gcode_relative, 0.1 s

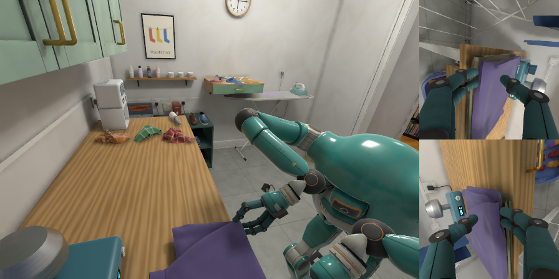R 540 -58 952, 76 -23 -61, -58 18 -79, 39, tips 0 -29 145, 12 27 146, -12 28 146. L 581 157 950, 79 -7 -61, 61 -5 79, 38, tips 0 28 145, 12 -27 146, -12 -27 146. Base. Camera 818 254 1433, -40 -80 -44, -90 43 3

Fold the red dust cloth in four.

T1 G91 G1 X-7.7 Y1.7 Z0.8 A0.4 B1.3 C0.0 S35.8
T1 M100 (thumb) 0.0 1.2 0.1
T2 G91 G1 X-7.3 Y1.4 Z0.0 A0.1 B1.3 C0.0 S36.4
